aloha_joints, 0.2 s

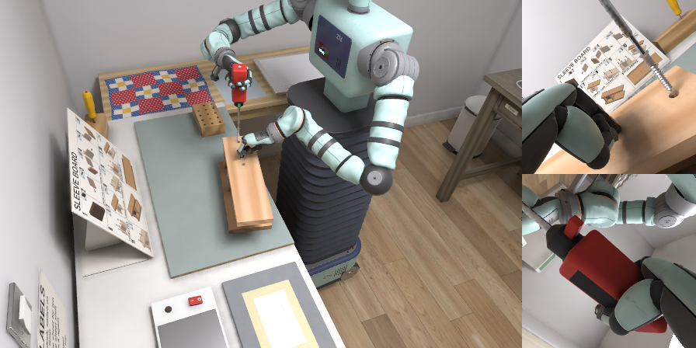R joints 53 39 -44 107 -65 40 31, 425 62 1228, 54 84 -8, -84 55 6, 5, tips 13 32 101, 17 54 102, 4 44 96. L joints 24 42 -49 129 21 -87 93, 420 113 1006, 36 -13 -93, -93 7 -37, 0, tips 18 -37 68, 14 -41 105, 5 -37 62. Torso joints 371. Base. Camera 809 977 1867, -33 -63 -70, -90 42 5
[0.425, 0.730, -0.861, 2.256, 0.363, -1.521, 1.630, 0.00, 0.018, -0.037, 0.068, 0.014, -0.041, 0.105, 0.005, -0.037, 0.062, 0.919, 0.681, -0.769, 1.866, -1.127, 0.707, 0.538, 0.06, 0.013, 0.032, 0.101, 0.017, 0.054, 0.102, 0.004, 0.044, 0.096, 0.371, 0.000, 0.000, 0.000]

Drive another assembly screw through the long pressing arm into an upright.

[0.423, 0.728, -0.872, 2.230, 0.355, -1.501, 1.628, 0.00, 0.018, -0.037, 0.068, 0.015, -0.036, 0.103, 0.005, -0.037, 0.062, 0.922, 0.678, -0.773, 1.860, -1.128, 0.708, 0.537, 0.00, 0.016, 0.056, 0.089, 0.017, 0.036, 0.096, 0.004, 0.041, 0.095, 0.371, 0.000, 0.000, 0.000]
